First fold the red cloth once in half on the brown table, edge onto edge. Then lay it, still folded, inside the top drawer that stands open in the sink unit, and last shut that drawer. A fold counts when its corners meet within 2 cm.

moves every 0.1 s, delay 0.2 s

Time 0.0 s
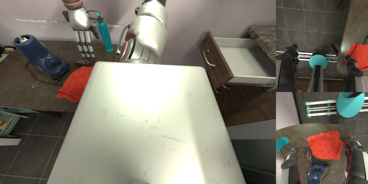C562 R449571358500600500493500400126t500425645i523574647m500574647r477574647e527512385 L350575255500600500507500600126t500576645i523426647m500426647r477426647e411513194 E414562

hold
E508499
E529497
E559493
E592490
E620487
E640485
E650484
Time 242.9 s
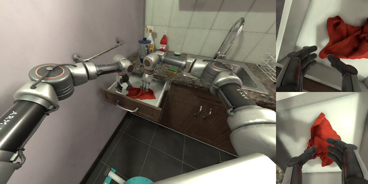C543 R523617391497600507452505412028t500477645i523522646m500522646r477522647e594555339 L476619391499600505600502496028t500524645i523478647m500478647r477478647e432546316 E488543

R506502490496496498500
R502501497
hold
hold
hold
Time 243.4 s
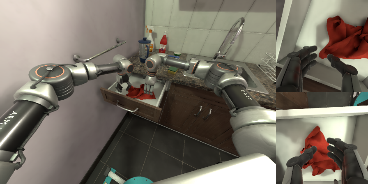C543 R527618384500600500461500408028t500477645i523522646m500522646r477522647e596555338 L476619391499600505600502496028t500524645i523478647m500478647r477478647e432546316 E488543

hold
R504504500500503500500t500498500i500502500m500502500r500502500 L500503498499504500500
R509509500500507500500 L500507495498508500500
R514513500500510500500 L500511492498511500500
R516514500500511500500 L499513490498513500500
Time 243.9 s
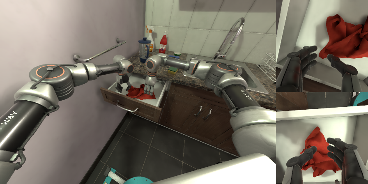C543 R528620384500600500456500410030t500476645i523523646m500523646r477523647e597556338 L476621390499600504599501490028t500524645i523478647m500478647r477478647e432547316 E488543

R515515499500511500500 L499515490498514500500e493504499
R514517499500510500500 L500515491498513499500e496503500
R512517499500508500500 L500515493498510499500e496506499
R508515500500506500500 L500515495499507500500
R504514500500505500500 L499514497500504500500
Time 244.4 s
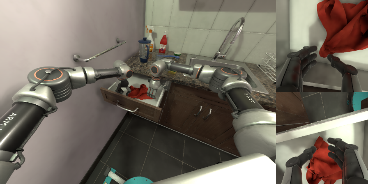C543 R536628384500600500441500419031t500475645i523524646m500524646r477524647e602559336 L476628386500600501595500469028t500524645i523478647m500478647r477478647e429549316 E488543

R503513499 L499513498500503500500
R502510500500502500500 L500510498
R501508500 L501508499500501500500
hold
hold
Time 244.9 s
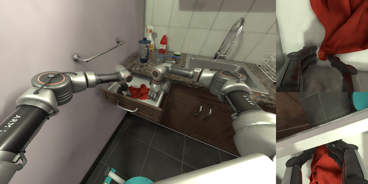C543 R538635384500600500435500424031t500475645i523524646m500524646r477523646e603563335 L476635384500600500593500462027t500524645i523478647m500478647r477478647e428554316 E488543

R500503500500500500500
hold
Rt500502500i500498500m500498500r500498500 Lt500498501i500503500m500503500r500503500
Rt500505500i500496500m500495500r500496500 L501503500t500496501i500506500m500505500r500505500
R500502501 L502502499t500496500
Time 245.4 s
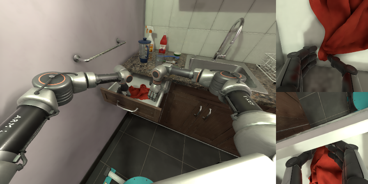C543 R538635384500600500435500424031t500475645i523523646m500524646r477523646e604563335 L476635384500600501593500462027t500523645i523478647m500479647r477478647e428554316 E488543

Ri500496500m500495500r500496500 L502502499t500495500i500506500m500505500r500505500
R500502500t500505500i500496500m500495500r500496500 L502502500t500495500i500506500m500505500r500505500
Rt500505500i500496500m500495500r500496500 L502502499i500506500m500505500r500505500
Rt500505500i500496500m500495500r500496500 L502502499t500495500i500506500m500505500r500505500
Rt500505500i500496500m500495500r500496500 L502502499t500495500i500506500m500505500r500505500
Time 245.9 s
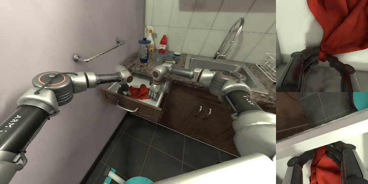C543 R538635384500600500435500424020t500479645i523518646m500516646r477517646e604563335 L477635384500600500593500462014t500517645i523487647m500486647r477486647e429554316 E488543

Rt500505500i500496500m500495500r500496500 L502502499i500506500m500505500r500505500
Rt500505500i500496500m500495500r500496500 L502502500t500496500i500506500m500505500r500506500
Rt500505500i500496500m500495500r500496500 L502502500t500496501i500506500m500505500r500506500
Rt500505500i500496500m500495500r500496500 Lt500496501i500506500m500505500r500506500
Rt500506500i500496500m500495500r500496500 Lt500496501m500505500r500506500
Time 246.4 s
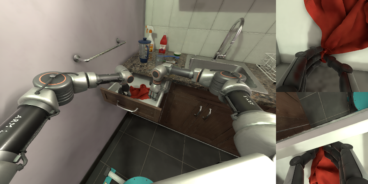C543 R538635384500600500435500424008t500484645i523512646m500510647r477512646e604563335 L478635383500600500593500462002t500512645i523495647m500492647r477493647e429554316 E488543

Rt500506500i500495500m500495500r500496500 Lt500495500m500506500r500505500
Rt500506500i500495500m500495500r500496500 L500503500t500498499i500502499m500503499r500501499
Rt500506500i500495500m500495500r500496500 Lt500492497i500504498m500506497r500503498
Rt500507499i500495500m500494499r500495500 Lt500487494i500506497m500509496r500505497
Rt500506499i500495500m500497499r500495500 Lt500484492i500507496m500511495r500507497
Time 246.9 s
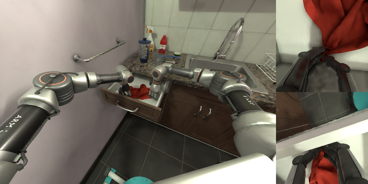C543 R538634384500600500435500424000t500488646i523506647m500506648r477507646e604562335 L478634383500600501593500462000t500510646i523500647m500493648r477499646e429554316 E488543

Rt500503498i500495500r500495500 Lt500485493i500505498
Rt500506498i500499500m500495498r500500499 Lr500503499
Rt500511496i500498499m500492497r500498499
Rt500515494i500497498m500490496r500497498
R499502499t500518492i500495497m500488495r500495498 L499501501
R499496498 L499495502
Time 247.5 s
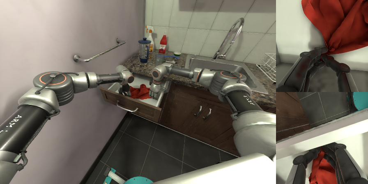C543 R538634384500600500435500424000t500489646i523500646m500506648r477502646e604562335 L479634383500600501593500462000t500508645i523506644m500492648r477505644e429554316 E488543

R500487497 L500487503500500501500
R500478496 L501478503
R500473495 L501473503501500501500
R500470495 L501470504501500501500e503480499
R500468494501500499500 L502467505501500501500
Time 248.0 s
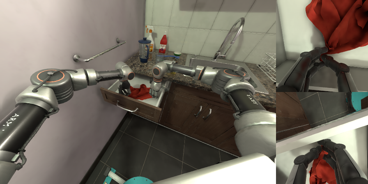C543 R538628382500600500435500424000t500491646i523497644m500508648r477498644e605560335 L479627384499600501593501462000t500506644i523506644m500490649r477505644e430551316 E488543

R500464494502500499500 L502464505502500501500
R500460493502500499500 L503461505504500500500
R500458492503500498500e503476498 L503458506505500499500
R501457491504500497500 L503456507506500499500
R501455492504500498500 L503455508507500499500e497475494
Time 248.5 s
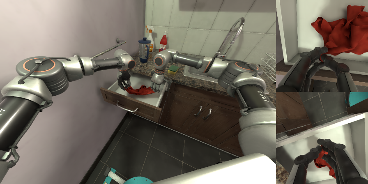C543 R538606378502600504435505424000t500491646i523497644m500508648r477498644e608548333 L480605387499600507592504462000t500506644i523506644m500490649r477505644e430538315 E488543

R501455492504500498500 L503455508507500498500e498474494
R502456493505500498500 L504455508507500497500
R502457495506500498500 L504454509507500497500
R502458497506500498500 L503455510507500497500
R503460498505500498500 L503455510508500497500
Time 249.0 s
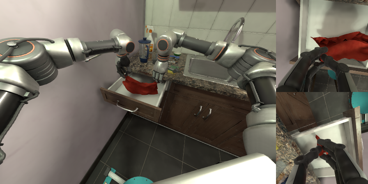C543 R539583375505599513436513425000t500491646i523497644m500508648r477498644e610538332 L482583392502598519593505463000t500506644i523506644m500490649r477505644e429527313 E488543

R504461498505499498500 L504455510508500497500e503480493
R503462499506499499500 L504456510507500496500e505481493
R503464499506500499500 L504459510507500496500e505485494
R503468499505500499500 L503463509507500497500
R502473500504500499500e500480493 L502469508506500498500
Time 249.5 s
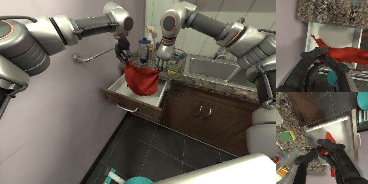C543 R541560374507596525437524426000t500491646i523497644m500508648r477498644e610526328 L484556398509594534593504464000t500506644i523506644m500490649r477505644e431516309 E488543

R502479500503500499500e501479491 L501476506504500498500
R502489500502500499500e500487494 L501487503
R501497500 L500497501501500500500
hold
L500501501
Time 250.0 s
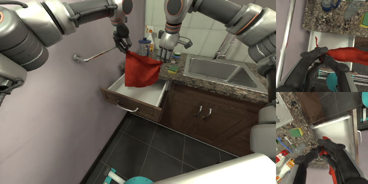C543 R542550374509595530437529428000t500491646i523497644m500508648r477498644e610518326 L485545401511591539593504464000t500506644i523506644m500490649r477505644e433512308 E488543

hold
hold
hold
hold
hold
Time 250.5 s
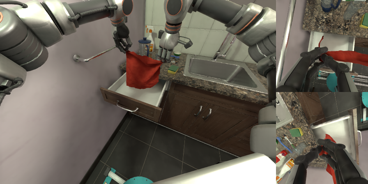C543 R542550374509595530437529428000t500491646i523497644m500508648r477498644e610518325 L485545401511591540593504464000t500506644i523506644m500490649r477505644e433512307 E488543

hold
hold
hold
hold
hold
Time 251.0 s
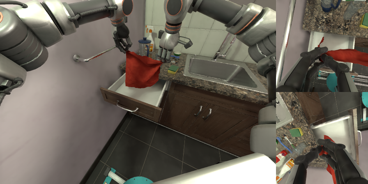C543 R542550374509595530437529428000t500491646i523497644m500508648r477498644e610518325 L485546401511591540593504464000t500506644i523506644m500490649r477505644e433512307 E488543

hold
hold
hold
hold
hold
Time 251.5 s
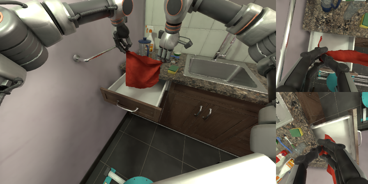C543 R542550374509595530437529428000t500491646i523497644m500508648r477498644e610518325 L485546401511591540593504464000t500506644i523506644m500490649r477505644e433512307 E488543

hold
hold
hold
hold
hold
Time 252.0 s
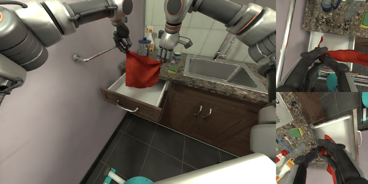C543 R542550374509595530437529428000t500491646i523497644m500508648r477498644e610518325 L485546401511591540593504464000t500506644i523506644m500490649r477505644e433512307 E488543

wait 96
R500499500
R500494503502499500500 L501499502501500499500
R500487505504499501500 L502499505502500499500
R500482507505499501500 L502498507502500499500
R500478509506499500500 L503498508503500499500
R500475510508498500500 L503498509504500498500
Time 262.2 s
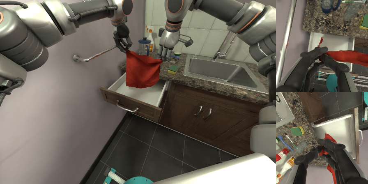C543 R542547376508594533438531428000t500491646i523497644m500508648r477498644e610517325 L485545402512590541593504464000t500506644i523506644m500490649r477505644e434513308 E488543

R500474510508498501500 L502498510504499498500
R501473511508498501500 L503497510503499498500
R501473511508498501500 L504497509503500498500
R500474510508498500500 L504498509504500499500
R500476509507499500500 L502498509504500499500
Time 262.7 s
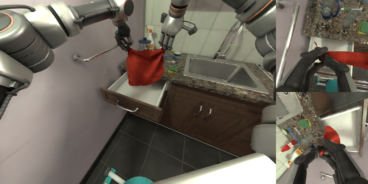C543 R542533382505589546440540431000t500491646i523497644m500508649r477498644e609512323 L487544407515587546594503465000t500506644i523506644m500490649r477505644e437514309 E489543

R500481508506499501500 L502499507503500499500
R500485507505499501500 L502499505502500499500
R501492503 L502500503
hold
R500500500
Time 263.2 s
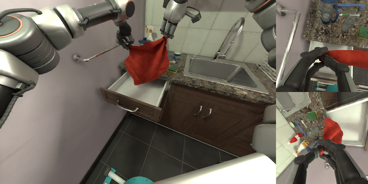C543 R542522386503583555441546434000t500491646i523497644m500508649r477498644e608509321 L488543411516585551594503465000t500506644i523506644m500490649r477505644e438515309 E488543

hold
hold
hold
hold
hold
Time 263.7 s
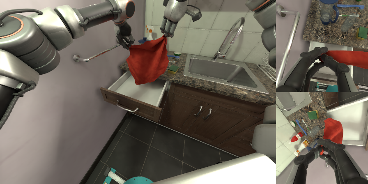C543 R542522386503583556441546434000t500491646i523497644m500508649r477498644e608509321 L488543411516585551594503465000t500506644i523506644m500490649r477505644e438516309 E488543

hold
hold
hold
hold
hold
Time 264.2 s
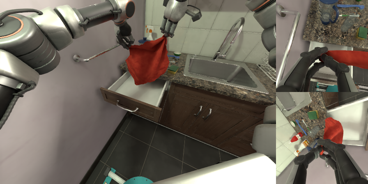C543 R542522386503583555441546434000t500491646i523497644m500508649r477498644e608509321 L488543411516585551594503465000t500506644i523506644m500490649r477505644e438516309 E488543

hold
hold
hold
hold
hold
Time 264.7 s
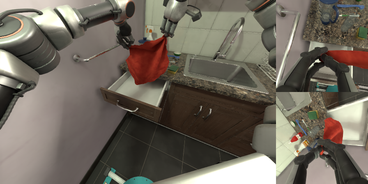C543 R542522386503583555441546434000t500491646i523497644m500508649r477498644e608509321 L488543411516585551594503465000t500506644i523506644m500490649r477505644e438516309 E488543

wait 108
E510497
E535489
E562480
E578475
E571477
hold
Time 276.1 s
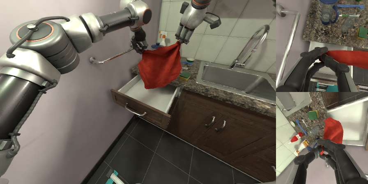C539 R573523374514583554429546448000t500492646i523497644m500508649r477498644e624510297 L526544410526585546584503446000t500506644i523506644m500490649r477505644e456517320 E500539

hold
hold
hold
hold
hold
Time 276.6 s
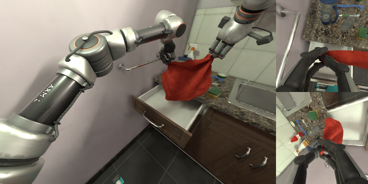C536 R595524361523583551421546459000t500492646i523497644m500508649r477498644e633511277 L554545404533585542575503434000t500506644i523506644m500490649r477505644e470518326 E509536

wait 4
R499500501 L499500501
R496500503 L495500503 B499499498
R493500506500499500500 L491500504500499500500 B498498494
R489500508500498500500 L486499505500498500500 B498497491
R486500510500497500500 L482499507500498500500e484495503 B497496489
R482500512500497500500 L478500509500497500500 B496495487
R478499514501497500500 L474500509500496500500 B496494484
